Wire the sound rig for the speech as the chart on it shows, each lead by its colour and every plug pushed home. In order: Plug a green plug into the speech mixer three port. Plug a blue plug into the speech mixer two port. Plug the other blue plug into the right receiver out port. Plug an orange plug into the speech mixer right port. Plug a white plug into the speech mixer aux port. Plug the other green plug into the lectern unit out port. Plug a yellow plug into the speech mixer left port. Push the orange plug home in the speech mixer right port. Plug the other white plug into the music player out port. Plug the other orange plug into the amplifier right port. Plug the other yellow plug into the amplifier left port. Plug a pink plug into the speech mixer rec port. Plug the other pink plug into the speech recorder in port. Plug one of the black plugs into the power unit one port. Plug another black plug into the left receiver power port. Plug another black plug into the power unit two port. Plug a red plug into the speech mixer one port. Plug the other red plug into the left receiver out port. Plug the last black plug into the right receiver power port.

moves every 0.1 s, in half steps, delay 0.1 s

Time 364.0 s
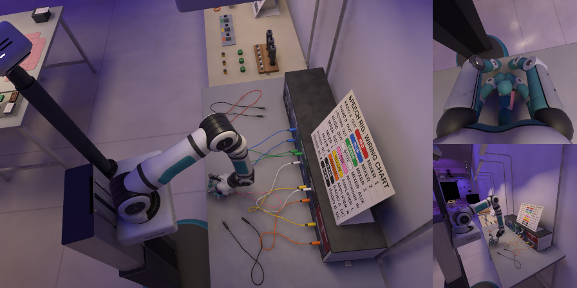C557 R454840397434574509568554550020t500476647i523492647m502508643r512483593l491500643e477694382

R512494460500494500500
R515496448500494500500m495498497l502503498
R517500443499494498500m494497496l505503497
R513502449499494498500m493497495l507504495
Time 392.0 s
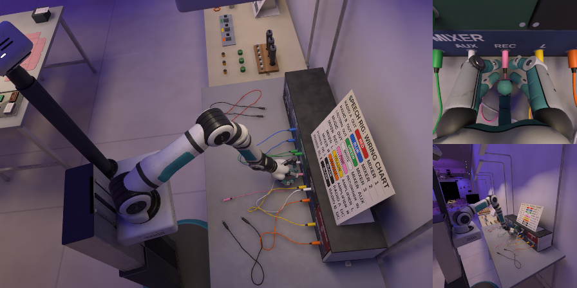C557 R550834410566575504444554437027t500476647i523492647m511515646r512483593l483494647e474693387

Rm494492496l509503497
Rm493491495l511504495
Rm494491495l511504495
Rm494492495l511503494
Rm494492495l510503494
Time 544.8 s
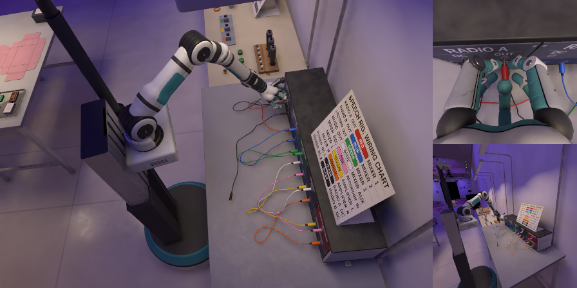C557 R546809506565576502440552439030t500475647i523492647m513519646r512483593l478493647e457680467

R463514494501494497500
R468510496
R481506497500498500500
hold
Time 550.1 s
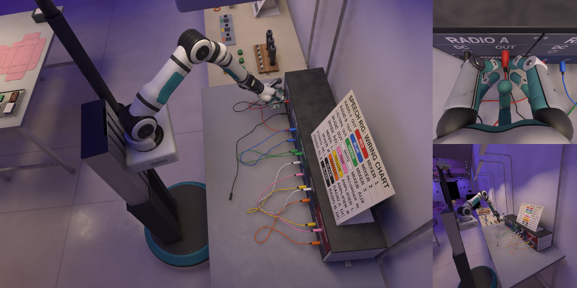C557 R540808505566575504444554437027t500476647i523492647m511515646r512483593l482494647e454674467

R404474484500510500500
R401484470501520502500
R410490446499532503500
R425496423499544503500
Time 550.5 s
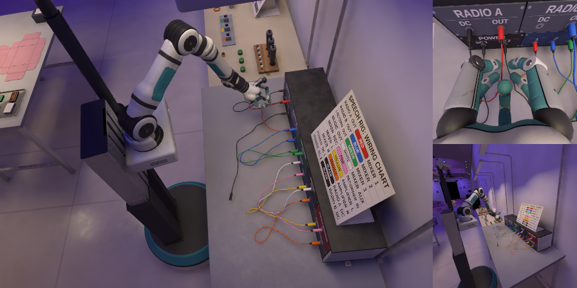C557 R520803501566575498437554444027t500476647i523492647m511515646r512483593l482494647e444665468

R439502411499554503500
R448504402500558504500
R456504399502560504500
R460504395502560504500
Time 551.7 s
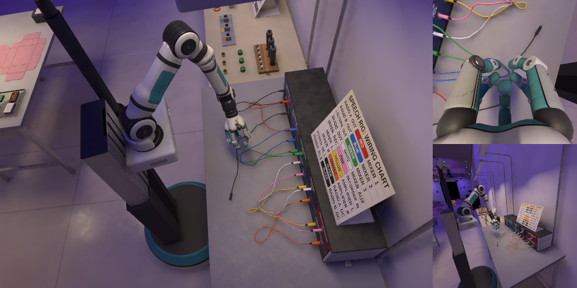C557 R489806434513580441428549550027t500476647i523492647m511515646r512483593l482494647e452661452

R465518400503552501500
R464528404502544499500
R471550421502532499500
R481568443500520500500
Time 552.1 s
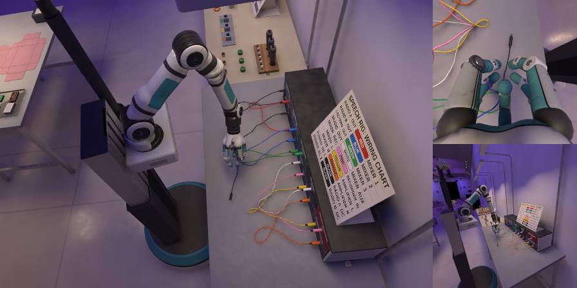C557 R480812413491581442452547574027t500476647i523492647m511515646r512483593l482494647e461665440

R490562465500510500500
R496546484
R497524493
hold
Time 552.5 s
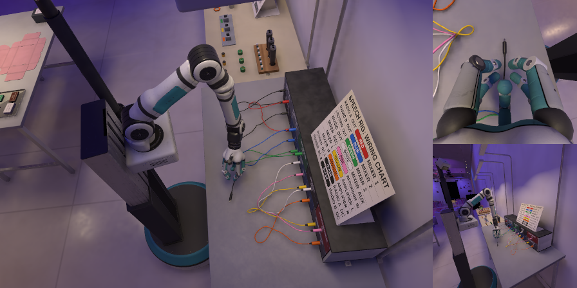C557 R479824407487581443457547577027t500476647i523492647m511515646r512483593l482494647e468673438

hold
hold
R497506488498500501500
R494514474494500500500
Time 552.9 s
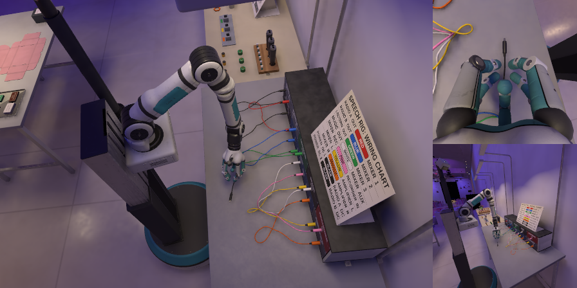C557 R479825406487581443456547577027t500476647i523492647m511515646r512483593l482494647e469675438

R489524453494498500500
R486532441494498500500
R487538449494500500500
R491538467494500500500
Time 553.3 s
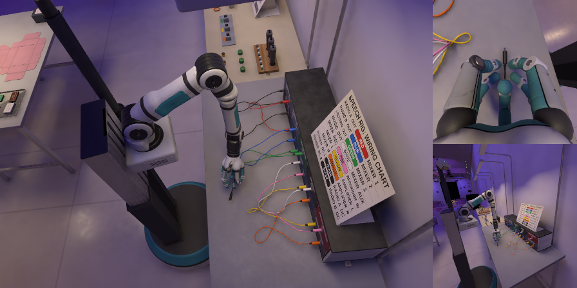C557 R476831396487578439456550574027t500476647i523492647m511515646r512483593l482494647e474683432

R496534484494498500500
R498528494494498500500
R499520498
R499514498
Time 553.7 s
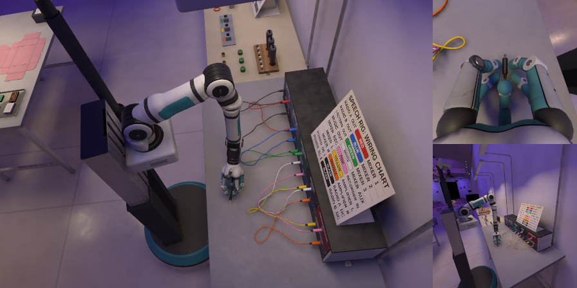C557 R476838393486575435455553571027t500476647i523492647m511515646r512483593l482494647e478691433

R499510498500500500500
R500506500
Rm499503502l497502502
R499504498m496504502l494504502
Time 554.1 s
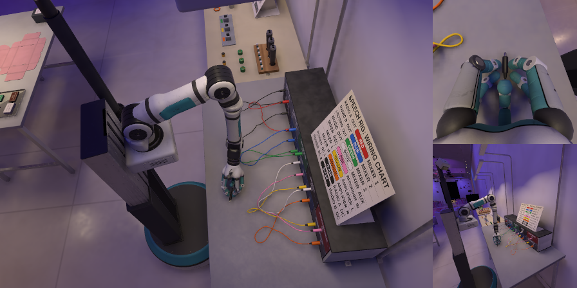C557 R476840393486575435455554571026t500476647i523492647m512512646r512483593l485492646e478692433

Rm494505502l492506503
Rm493508502l490507503
Rm490499500l503509500
Rm488493493l510508494
Rl509508494
Rm495498496l503504497
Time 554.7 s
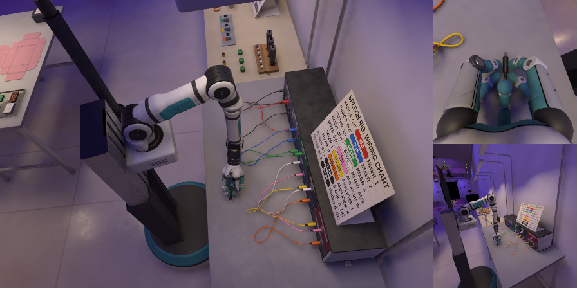C557 R476840393486575435455554571020t500476647i523492647m505508644r512483593l490496644e478693433

Rm497501499l498504501
Rl497504502
Rm496501499l496503502
Rl495503502
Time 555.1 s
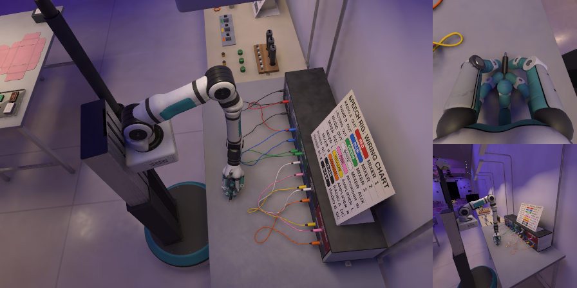C557 R476840393486575435455554571020t500476647i523492647m505508643r512483593l490496644e478692433

Rm497501500l494502503
Rl493502503
Rm499502501l492501504
Rm499503501l491500504
Rm500504502l490500504
Rm501505502l489499505
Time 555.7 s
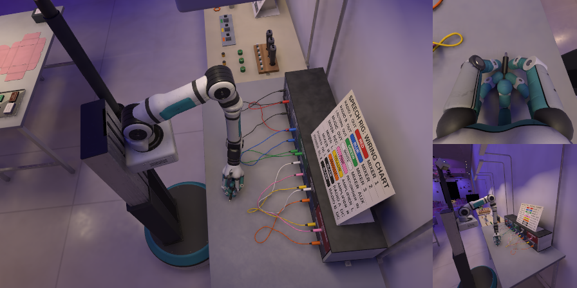C557 R476840393486575435455554571021t500476647i523492647m504508643r512483593l489496644e478692433

R499500498m502506503l488499505
R499498498m504507504l487498506
Rm504507504
Rm504507504l488499505
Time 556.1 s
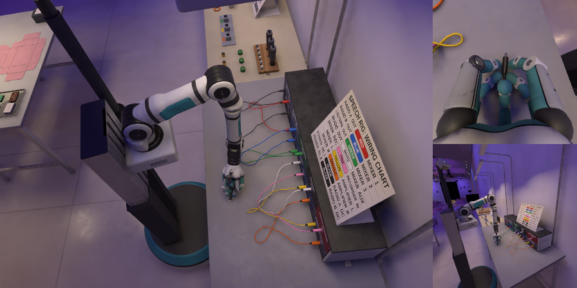C557 R476840393486575435455554571022t500476647i523492647m506511645r512483593l486494646e478692433

Rm504507504l488500505
hold
Rm496493498l505503500
Rm493489492l512505493
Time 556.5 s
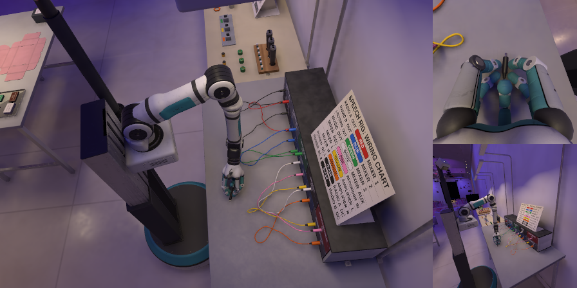C557 R476839393486575435455554571024t500476647i523492647m508512646r512483593l485494647e478692433

hold
hold
Rm496497497
hold
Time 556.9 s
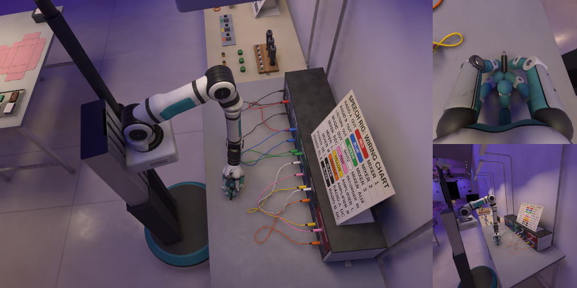C557 R476840393486575435455553571019t500476647i523492647m505505642r512483593l492496643e478692433

Rl505504497
Rl505503497
hold
Rm496496496l506503496
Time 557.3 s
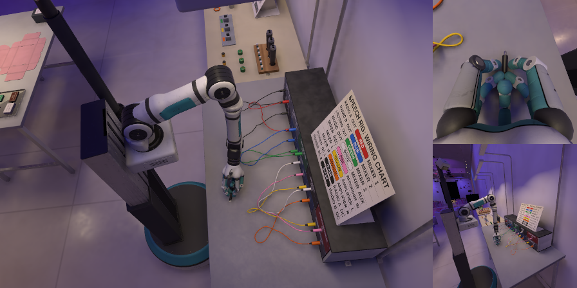C557 R476840393486575435455553571019t500476647i523492647m504505642r512483593l493496643e478692433

hold
hold
R497498499
R497494499
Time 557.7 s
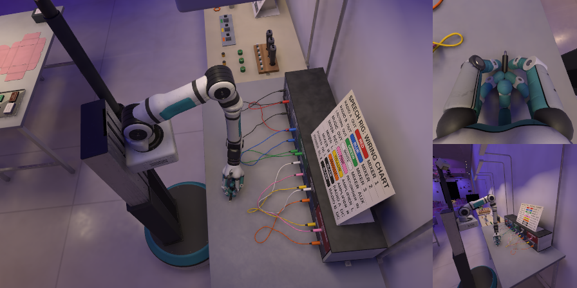C557 R476840393486575435455553571019t500476647i523492647m505505642r512483593l493496643e478692433

R499494498
hold
R498496496
hold
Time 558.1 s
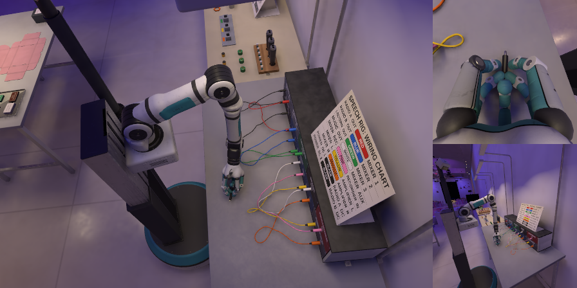C557 R476839393486575435455553571019t500476647i523492647m505505642r512483593l493496643e478691433

R499494498
R499490498
R497488499
R497488499
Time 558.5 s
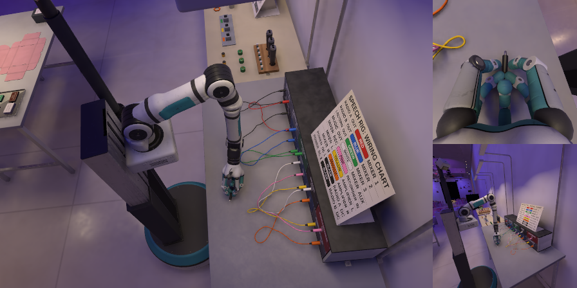C557 R476837393486575435455553571019t500476647i523492647m505505642r512483593l493496643e477689433

hold
hold
hold
R498484501
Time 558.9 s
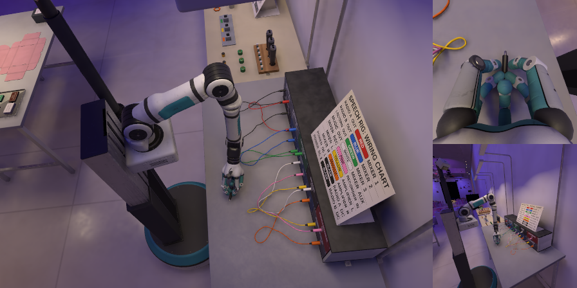C557 R476837393486575435455553571019t500476647i523492647m505505642r512483593l493496643e477689433

R498470505
R495462530500498500500
R494460559500496500500
R492468584500486500500
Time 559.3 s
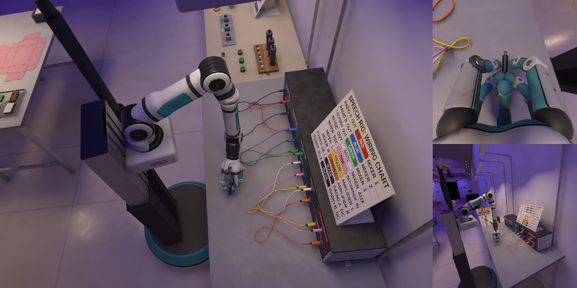C557 R476830398487575435454553571019t500476647i523492647m505505642r512483593l493496643e474684435

R491478597500476500500
R490484600500466500500
R493484596500456500500
R497482592500450500500
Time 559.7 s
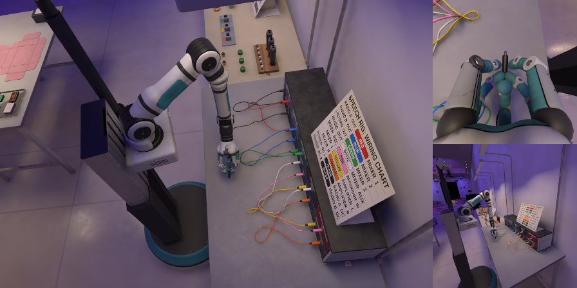C557 R475825422505574433437554556019t500476647i523492647m505505642r512483593l493496643e462677459

R502482588501448502500
R508482586501448502500
R511482582502448499500
R514482581502446499500
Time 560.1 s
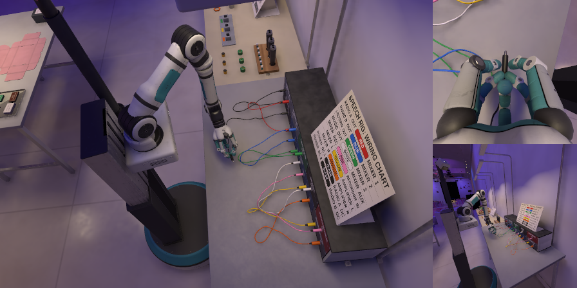C557 R477821442530574441420554526019t500476647i523492647m505505642r512483593l493496643e449674471

R519480581500446500500
R524478579500448500500
R530474576503448501500
R536470571503446501500
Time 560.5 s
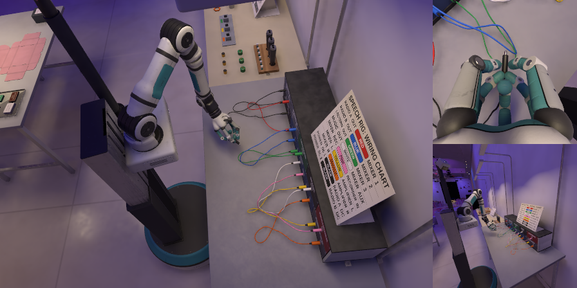C557 R483816461551575458416553492019t500476647i523492647m505505642r512483593l493496643e441669475

R544470564502446499500
R557470554502448499500
R569468547502448499500
R579470534500448500500
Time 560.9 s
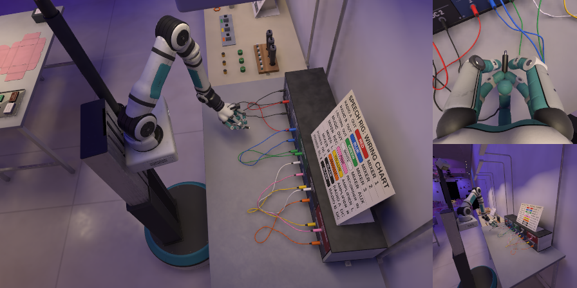C557 R496810476563575482425553460019t500476647i523492647m505505642r512483593l493496643e441664469

R586470525502452499500
R595472519502460499500
R599476515502470499500
R594488513502482499500
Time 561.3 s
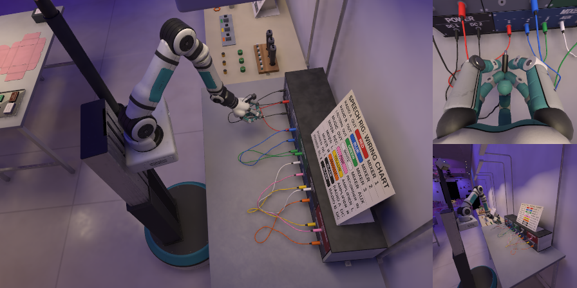C557 R517804482566575502441553439019t500476647i523492647m505505642r512483593l493496643e448662459

R582502509
R563512506502498499500
R542514502
R519508499
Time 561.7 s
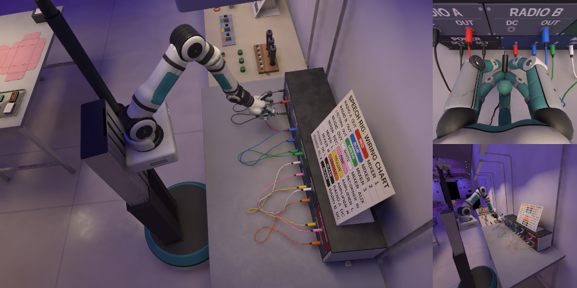C557 R531807484566575505443553437019t500476647i523492647m505505642r512483593l493496643e455667457

R506500498499500498500
hold
hold
R510502492502498504500
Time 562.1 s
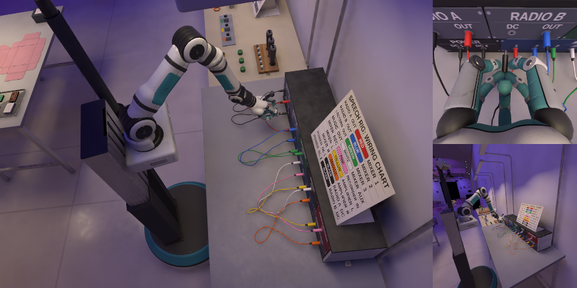C557 R532807484566575504444553437019t500476647i523492647m505505642r512483593l493496643e455668457

R521504489500496506500
R533506486500496511500
R540506486501494513500
R536506487500494511500
